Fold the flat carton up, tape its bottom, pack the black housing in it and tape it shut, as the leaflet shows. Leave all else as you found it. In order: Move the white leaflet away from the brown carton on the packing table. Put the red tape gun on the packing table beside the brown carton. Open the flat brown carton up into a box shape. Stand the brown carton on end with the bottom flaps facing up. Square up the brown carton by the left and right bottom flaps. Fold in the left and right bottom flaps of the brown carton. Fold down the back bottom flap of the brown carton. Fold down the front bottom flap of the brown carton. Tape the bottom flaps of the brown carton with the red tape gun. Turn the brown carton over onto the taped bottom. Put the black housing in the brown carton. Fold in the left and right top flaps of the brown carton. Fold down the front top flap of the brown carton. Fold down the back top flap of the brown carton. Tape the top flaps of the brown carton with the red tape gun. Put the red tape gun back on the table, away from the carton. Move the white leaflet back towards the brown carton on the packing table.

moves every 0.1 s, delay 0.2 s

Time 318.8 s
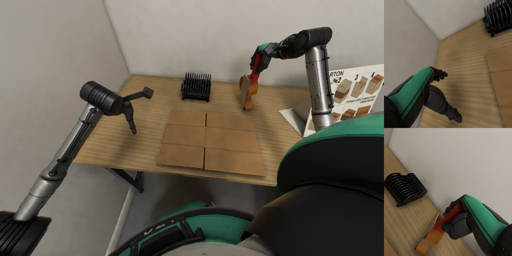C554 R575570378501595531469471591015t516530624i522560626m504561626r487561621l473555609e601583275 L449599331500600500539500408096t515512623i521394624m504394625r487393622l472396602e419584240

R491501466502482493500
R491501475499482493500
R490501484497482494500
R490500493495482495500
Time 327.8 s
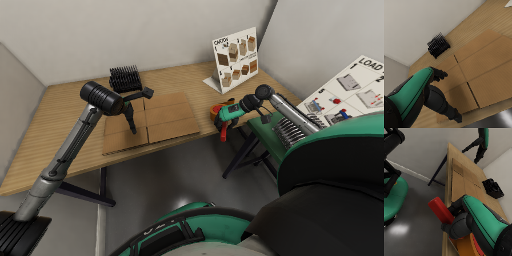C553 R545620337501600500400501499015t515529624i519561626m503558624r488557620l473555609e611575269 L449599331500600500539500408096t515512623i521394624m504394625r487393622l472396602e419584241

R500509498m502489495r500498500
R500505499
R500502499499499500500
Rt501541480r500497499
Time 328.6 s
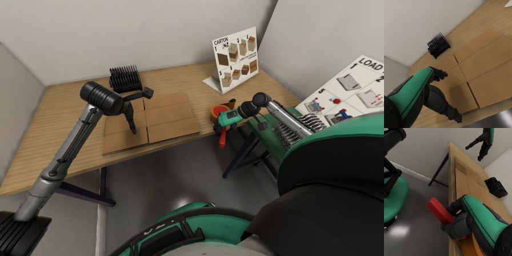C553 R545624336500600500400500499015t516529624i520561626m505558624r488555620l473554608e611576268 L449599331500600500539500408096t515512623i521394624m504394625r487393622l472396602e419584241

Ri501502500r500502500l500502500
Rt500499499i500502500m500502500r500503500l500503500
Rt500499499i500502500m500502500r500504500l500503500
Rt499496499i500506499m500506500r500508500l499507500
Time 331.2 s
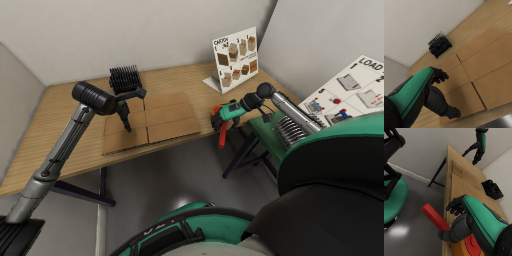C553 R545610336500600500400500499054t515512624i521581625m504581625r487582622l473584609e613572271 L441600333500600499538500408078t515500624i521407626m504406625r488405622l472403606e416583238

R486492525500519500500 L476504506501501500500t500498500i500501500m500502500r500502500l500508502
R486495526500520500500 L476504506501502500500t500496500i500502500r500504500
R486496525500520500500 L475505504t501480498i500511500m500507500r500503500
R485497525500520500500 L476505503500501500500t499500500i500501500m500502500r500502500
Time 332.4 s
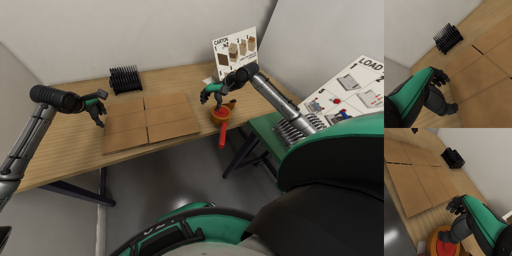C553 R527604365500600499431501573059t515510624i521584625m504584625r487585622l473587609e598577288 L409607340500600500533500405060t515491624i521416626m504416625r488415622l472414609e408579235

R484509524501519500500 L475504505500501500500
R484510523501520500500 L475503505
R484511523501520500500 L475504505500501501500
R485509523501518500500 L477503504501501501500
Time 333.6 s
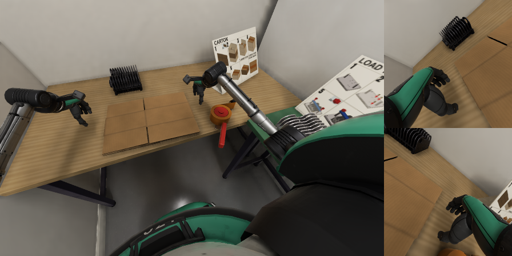C553 R516609382499600500471500596059t515510624i521584625m504584625r487585622l473587609e578582297 L392610343500600500530500405060t515491624i521416626m504416625r488415622l472414609e405575236

R496539499 L503537500
R496532501 L504531502
R494524500 L506525502
R493518498 L506518502
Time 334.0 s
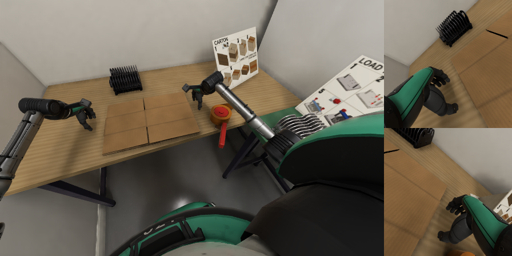C554 R515622382500600500470500596059t515510624i521584625m504584625r487585622l473587609e577585294 L393621343500600500530500405060t515491624i521416626m504416625r488415622l472414609e408579236

R492509498 L508510502
R490504497 L511503504
R489500497 L512500504
R490498497 L511498505e501498504
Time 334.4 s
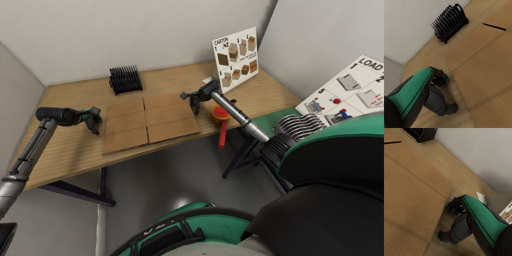C553 R512628381500600500470500596059t515510624i521584625m504584625r487585622l473587609e574587293 L396628344500600500530500405060t515491624i521416626m504416625r488415622l472414609e411580237

R496491502499500502500 L507492505501500497500
R502483506499499506500 L505484507502501494500
R504477508499499507500 L505478508502501493500
R502476506498499507500 L506476508502501494500
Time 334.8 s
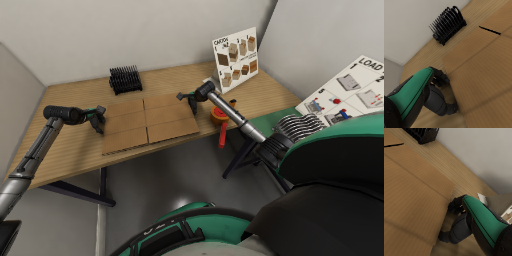C553 R510625382497600499471500596059t515510624i519584625m504584625r487585622l473587609e574586294 L399625346503600501530500405060t515491624i519416626m504416625r488415622l472414609e411579238

R500476506498499506500i503500501 L508475509502501494500i503500500
R498476505498499506500 L509476510502501494500
R496477505498499507500 L511476511502501493500
R493477504498498507500 L513476512503501493500i504500500
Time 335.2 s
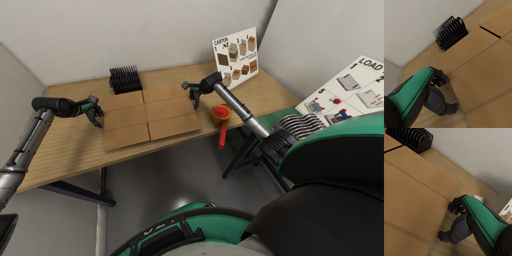C553 R511617384490599497471500596060t515510624i519585626m504584625r487585622l473587609e574584297 L400617349510599503531500405060t515491624i518416625m504416625r488415622l472414609e410577241

R491475503498498507500 L517476512503502492500
R488473503498498508500i505499500 L520475513503503492500i506502500
R484474503498497509500i507498500 L524474514503504491500i508503500
R481475502498496510500i509497500 L528474515503504491500i510504500
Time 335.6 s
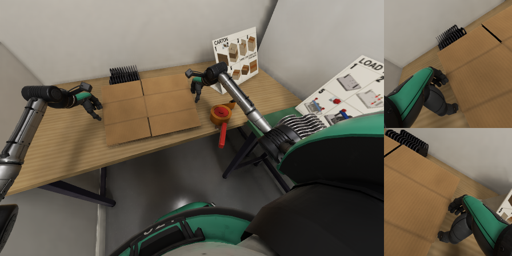C553 R511608387482598495473500596060t515509624i515586625m503584625r487585622l473587609e574581299 L402608353518598506533500406062t515491624i515413625m503415625r488415622l472414609e410574244

R483477503498497509500i508497500 L526474516503503491500i508504500
R484477503498498509500t499501500i507498500 L527476517503503491500i507503501
R482478502498498509500 L528478517503503491500
R480480501497498509500 L529481517502502491500i506499501
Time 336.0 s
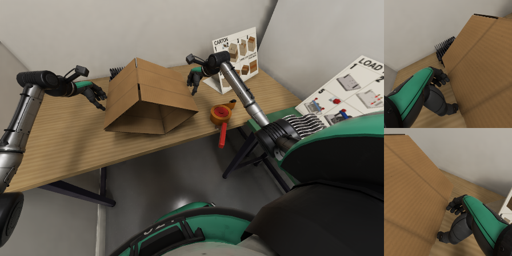C553 R505598389470595491472500596059t516509624i521582625m504584625r487585622l473587609e570579303 L411597359529595510532501405059t515491624i520418624m504416625r488415622l472414609e413571250

R477482499496498508500i503502500 L530484515501502491500i505497501
R475485496496498508500i503503500 L531486513501503491500i504495501
R473488494497499508500i501504501 L531489510501503491500i504494501
R474492494497499507500i499505501 L527496507501502492500
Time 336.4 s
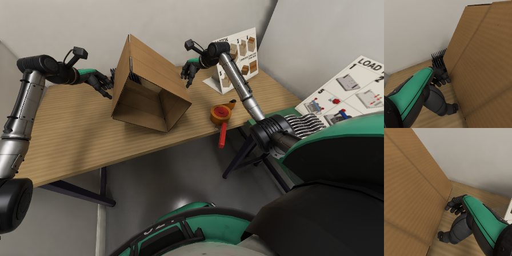C553 R497588389459590488471499596058t515509624i525581625m504584625r487585622l473587609e565578306 L421587366540591515532501405058t515491624i524421625m504416625r488415622l472414609e417569256

R479494495498499503500 L508516501499502497500i503493501
R484497496500499498500i499504500 L487538495496502501500i500494501
R490500498500499496500 L477553492495502503500i499495501
R496504500500499495500i499502500 L477554493496503504500i499497501
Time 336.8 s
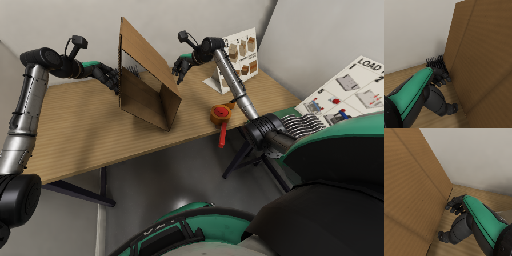C553 R488583387452587487471499596060t515509624i524584626m504584625r487585622l473587609e561578307 L424584367546587519532503405060t515491624i525416625m504416625r488415622l472414609e417571255

R502506502499499495500 L480553494496503504500
R505508502499500495500i498500501 L484552494497502504500i501501500
R508509503499500495500i497499501 L488552496497502503500
R510511503499499495500 L490551498497502503500i502502500
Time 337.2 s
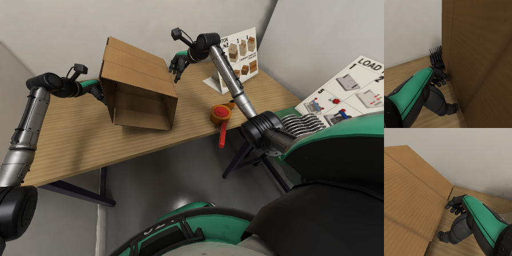C553 R487581386457589488471498596061t515509624i524586625m504584625r487585622l473587609e561576307 L413605363541590515531501405062t515491624i521412626m504416625r488415622l472414609e416575250

R512512503499499496500i497498500 L494542501498501503500
R512512503498499496500 L497533502499501503500i503501500
R507511502i498497500 L500518502
hold
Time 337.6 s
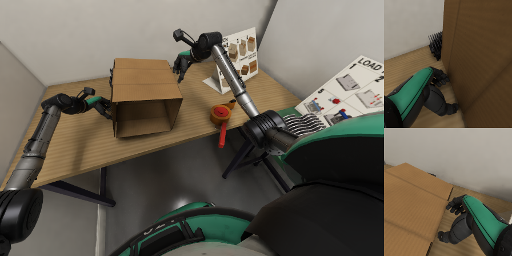C553 R493583388461592490471498596061t515509624i520587626m504584625r487585622l473587609e563576307 L408625361537592512531500405060t515491624i521416626m504416625r488415622l472414609e419576251

Ri500497500 L502500501
Ri501497500
R501505499t500497500i501500500m500503500r500503500l500503500 L501499501
R514496500t500491500i502506500m500509500r500509500l500505499 L494492499500501501500
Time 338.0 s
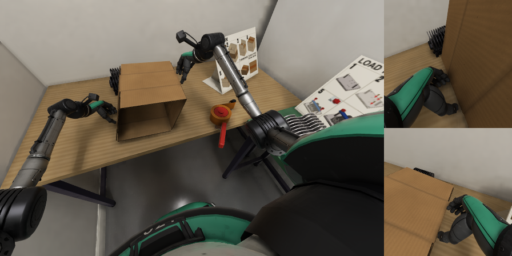C553 R493583388462592490471498596061t515509624i519586625m504584625r487585622l473587609e563576307 L408627361537592512531500405060t515491624i521415625m504416625r488415622l472414609e419576251

R527487499t500486500i502514500m500514500r500513500l500509497 L486484496
R529485483r500511500l500509496 L481478494500500502500i499500500
R522492462t500494500i500506500 L482477492499500503500
R515497450 L487473494498500505500i498500500
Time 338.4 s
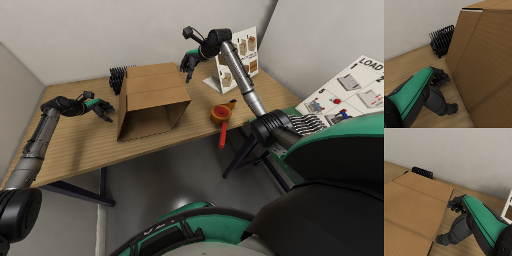C554 R502580385463592489470500595087t515496625i521599625m504597625r487598622l473596607e569576305 L403621359535593511530500405060t515491624i523415626m504416625r488415622l472414609e416575249

R511498448500500500500 L492470497498500507500
R509498453501499500500 L495468499497500508500e489490500
R508499459503499501500e524510476 L495468498497500509500e489488501
R505501468508498503500 L496468498497501509500
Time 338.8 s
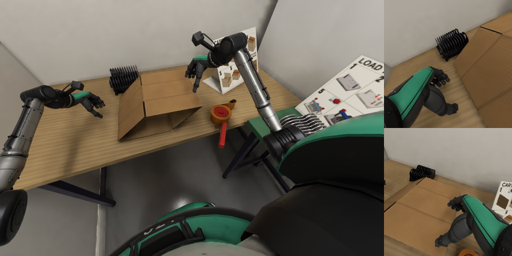C553 R507579365463592490471498596089t515494625i521600625m504599625r487600622l473598606e580583295 L399609358526596509530500405060t515491624i521415626m504416625r488415622l472414609e412572249

R502503476513497505500 L498467498497501509500
R500505482516496506500 L498469499497500509500
R498506485517496507500 L497469500498500508500
R497507486517496507500 L497468501498500508500
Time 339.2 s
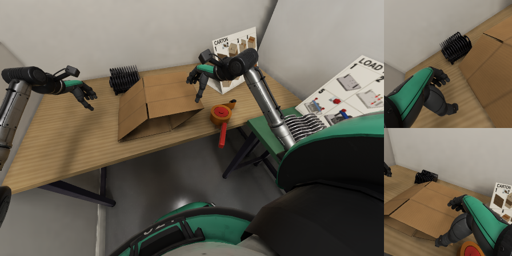C553 R508580355457590504468480593089t515495625i521599625m504599625r487600622l473598606e588588282 L397596357514599504530500405060t515491624i521415626m504416625r488415622l472414609e409567250

R497506486517496507500 L497468501497501508500
R498506486517497507500 L500469501498503507500
R498507487517497507500 L501471501499506504500
R497507487518497507500 L503471501499508503500
